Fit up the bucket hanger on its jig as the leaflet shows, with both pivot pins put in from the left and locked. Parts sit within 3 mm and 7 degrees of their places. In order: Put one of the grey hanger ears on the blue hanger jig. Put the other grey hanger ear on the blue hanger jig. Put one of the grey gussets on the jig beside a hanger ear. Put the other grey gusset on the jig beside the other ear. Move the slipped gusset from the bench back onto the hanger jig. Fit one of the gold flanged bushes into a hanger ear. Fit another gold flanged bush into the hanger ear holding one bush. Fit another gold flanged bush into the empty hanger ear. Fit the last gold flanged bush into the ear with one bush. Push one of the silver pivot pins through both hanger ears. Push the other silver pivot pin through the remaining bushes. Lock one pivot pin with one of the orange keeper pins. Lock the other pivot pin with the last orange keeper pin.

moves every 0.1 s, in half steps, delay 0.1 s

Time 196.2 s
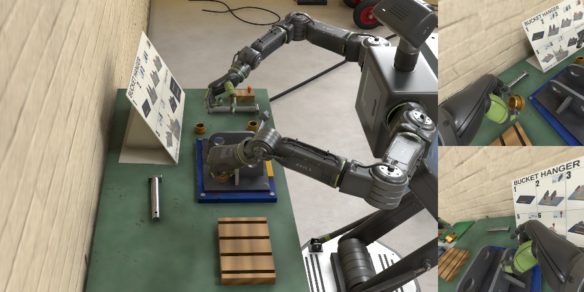C539 R510768631504554416400500494036t515511624i515582625m507544575r490540566l479539560e580743733 L511764556499594534597508479016t516475624i516432625m507455563r490457556l478459551e603729501

R503496501 L502498596527492494500
L501498597527492494500
L501500597529490493500
L500500595527490494500
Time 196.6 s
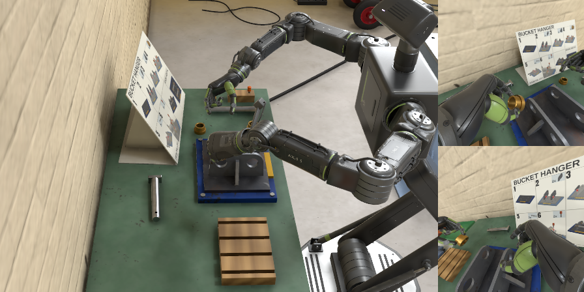C539 R510768631504554416400500494036t515511624i515582625m507544575r490540566l479539560e580743733 L510764578501585553599507487016t516475624i516432625m507455563r490457556l478459551e597728505

L501500597527490494500e463492531
L502500596529490493500
R503498501 L502498596529490493500
L501502594527490494500
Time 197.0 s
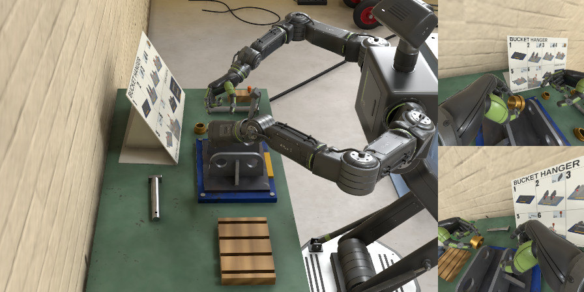C539 R510768631504554416400500494036t515511624i515582625m507544575r490540566l479539560e580743733 L510765600500572569600504496016t516475624i516432625m507455563r490457556l478459551e589727511

L501500580523492495500
L504498562518494495500
L502496532511496498500
L503498508
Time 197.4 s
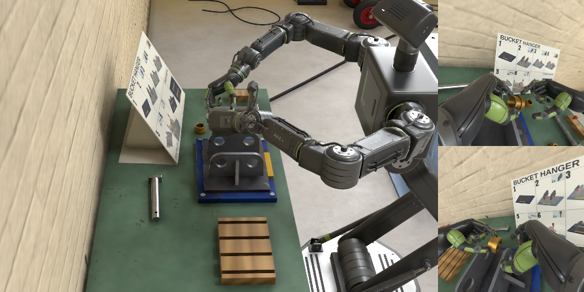C539 R510768632504554416400500494036t515511624i515582625m507544575r490540566l479539560e580743733 L510765618499559581600500502016t516474624i516432625m507455563r490457556l478459551e581730518

hold
hold
hold
hold
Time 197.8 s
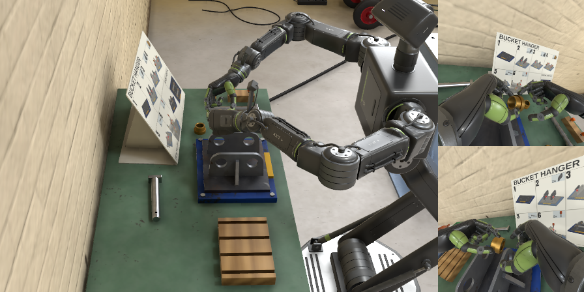C539 R510768631504554416400500494036t515511624i515582625m507544575r490540566l479539560e580743733 L510765620498558582600499502016t516474624i516432625m507455563r490457556l478459551e581731519

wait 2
R502498496 L503498498
hold
R503498498
L503498501
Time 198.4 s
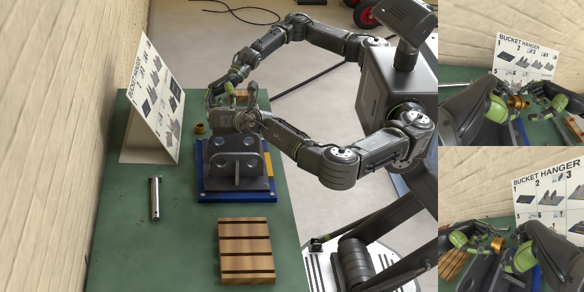C539 R510768631504554416400500494036t515511624i515582625m507544575r490540566l479539560e580743732 L510765619498558582600499503016t516474624i516432625m507455563r490457556l478459551e581731519

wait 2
R502500496492500498500
R502500492484502498500
R500498486483504499500
R502494477486504500500
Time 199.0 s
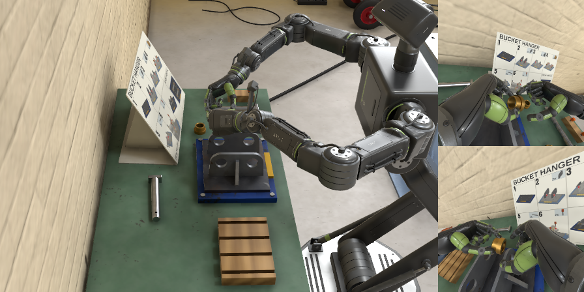C539 R510769630505550413400500495036t515511624i515582625m507544575r490540566l479539560e580745733 L510765619498558582600499503016t516474624i516432625m507455563r490457556l478459551e581731519

R505494478492502498500
R504492483
hold
hold
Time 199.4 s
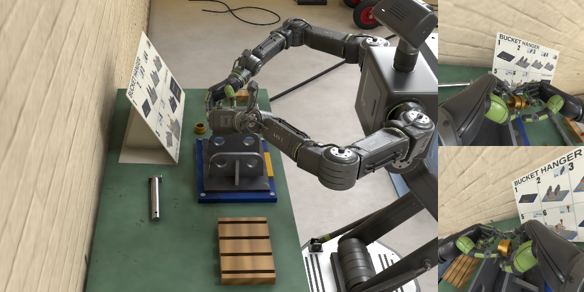C539 R510767626503544410400501497036t515511624i515582625m507544575r490540566l479539560e579748731 L510765619498558582600499503016t516474624i516432625m507455563r490457556l478459551e581731519

R502498499
hold
Rt500506500i500495500
hold
Ri500495500
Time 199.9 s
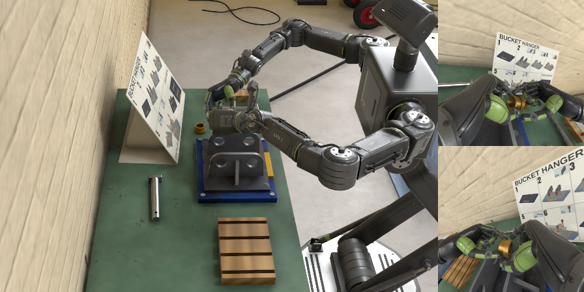C539 R510767626503544410400501497032t515514624i515579625m507544575r490540566l479539560e578748730 L510765619498558582600499503016t516474624i516432625m507455563r490457556l478459551e581731519

Rt500504500i500495500
Rt500503500
Rt500503500i500496500
Rt500504500i500501500
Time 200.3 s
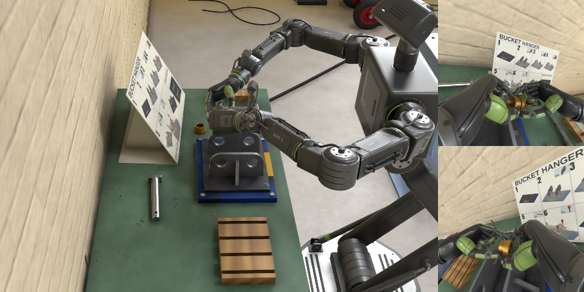C539 R510767626503544410400501497025t515519624i515574625m507544575r490540566l479539560e578748730 L510765619498558582600499502016t516475624i516432625m507455563r490457556l478459551e581731519

Rt500504500i500501500
Rt500499500i500499500
Rt501508498i501489498m500500498r500500499l500500499
Rt501518496i502480496m500500497r500500497l500500497
Rt502521495i503478495m500500497
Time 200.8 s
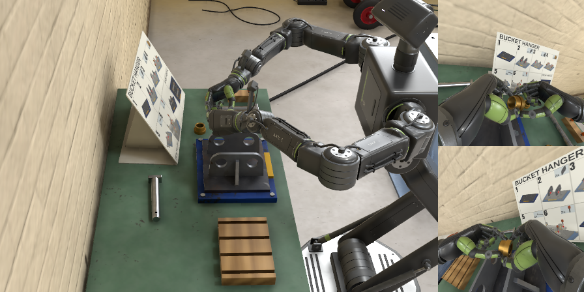C539 R510767626503544410400501497023t515521624i515574625m507544574r490541566l479539560e578748730 L510765619498558582600499503016t516474624i516432625m507455563r490457556l478459551e581731519

Rm500500497r500500497l501500497
Rt502522494i503478494m500500497r500500497l501501498
Rt501523494i502477494m500500497l501501498 Lt504481495
Rm500500497r500500497l500500498
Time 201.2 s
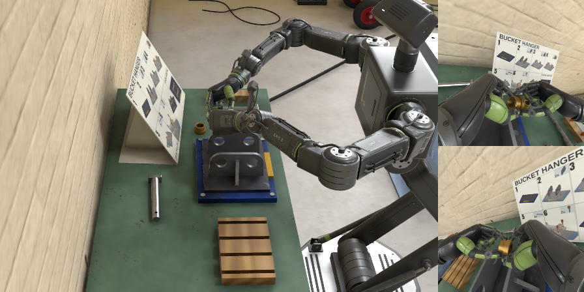C539 R510767626503544410400501497021t516522624i516572625m507544570r490540562l479540556e578748730 L510765619498558582600499502016t516475624i516432625m507455563r490457556l478459551e581731519

Ri502476493m500500497l500500498
Rt502524493i503476493m500500497r500501497l500500498 Lt501485496i501513496
Rt502525493i504475493m500500497r500501497l500501498 Lt500495499i500505499
Rm500500497l500501498 Lt499501500i500499500
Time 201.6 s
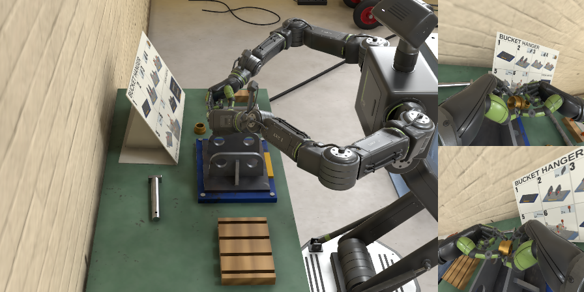C539 R510767626503544410400501497020t515522624i514572625m507544566r490541558l479540553e578748730 L510765619498558582600499502016t517474624i515432625m507455563r490457556l478459551e581731519

Lt500503500i501497500
Ri503475492m500501498r499501499l500501499 Lt500505500i501495500
Lt500509500i500492500m500501505r500500503l500500503
Lt499507500m500501506r500501504l500501503
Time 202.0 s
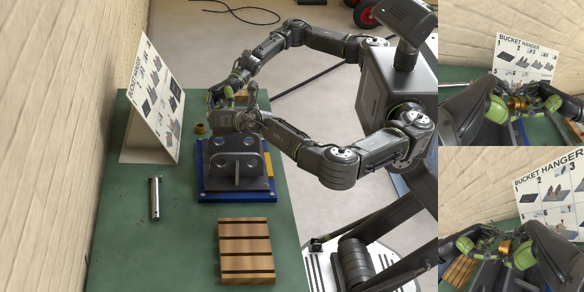C539 R510767626503544410400501497021t514522624i516572625m507544563r490542557l478542552e578748730 L510765619498558582600499502022t516479624i516428625m507455563r490457556l478459551e581731519

Lt499503500m500500506r500502507l501502506
Lm500500506r500501504l500501504
R503496501t504525493r500501499 Lm500500505r500499503l500500503
Lr500500502l500500502
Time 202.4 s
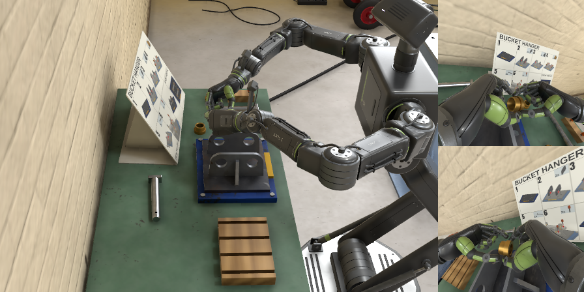C539 R510767626503544410400501497021t514522624i516571625m507545562r490542556l478542551e578748730 L510765619498558582600499503029t515484624i515423625m507456571r490459562l478460557e581731519

Lm500500502
hold
Lr500500502l500500501
Lr500500502
R504498502 L503498498r500501501
R502508518503500501500 L503494486l501501501e507490493
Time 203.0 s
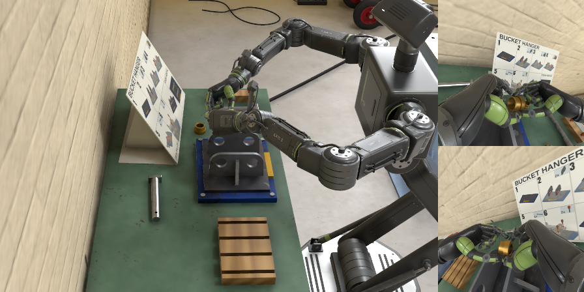C539 R510767626503544410400501497021t515522624i516571625m507545562r490543556l478542551e578748731 L510765619498558582600499503029t515484624i515423625m507456574r490459566l478460559e581731519

R502518532508500502500t505526493 L507492474498500501500e515484486
R499522532518498503500 L519502474487500501500
R501524523527498502500 L532512479476500499500
R501528516532500501500 L537520488470500498500
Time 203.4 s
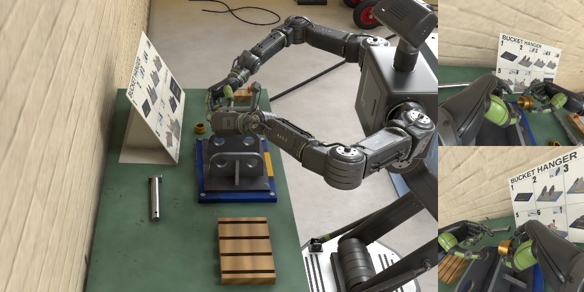C539 R509772632504552415400500496021t516522624i516571625m507545562r490543556l478542551e580746733 L512765614498563578600500503029t515484624i515423625m507456574r490460566l479461560e584729516

R501534509532500501500 L539522494468500499500
R500544500527498502500 L538526500469500501500
R501550494523498502500 L535532499471500500500
R503546491517500501500t502525493 L525538503476500499500
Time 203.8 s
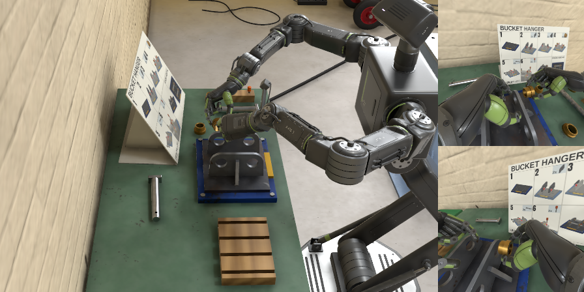C539 R509782634504569428400500495021t517522624i516571625m507545562r490543556l478542551e578744731 L520772612498579561600500503029t515484624i515423625m507456574r490460566l479461560e584725516

R503532491513500501500 L516540506480502499500e482498521
R501514494 L507536507487502499500e482500521
R502502499 L504526507493500500500e486502516
L502514503
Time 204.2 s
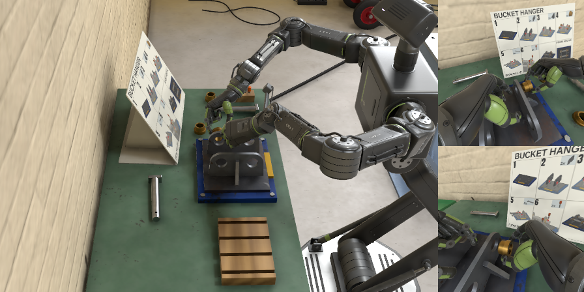C539 R509788633503575434400500495021t517522624i516571625m507545562r490543556l478542551e576746728 L523781613499586551600500503029t515484624i515423625m507456574r490460566l479461560e581724520

L503504501498500501500
hold
hold
Rt501525492
hold
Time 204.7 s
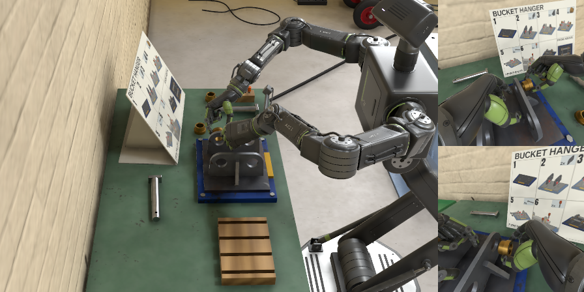C539 R509788633503575434400500495021t517522624i516571625m507545562r490543556l478542551e576746728 L523782613498587550600500503029t515484624i515423625m507456574r490460566l479461560e580725521

hold
R503496498 L501496502
R504496495497500499500 L503496505
R502496492496500500500 L503496508
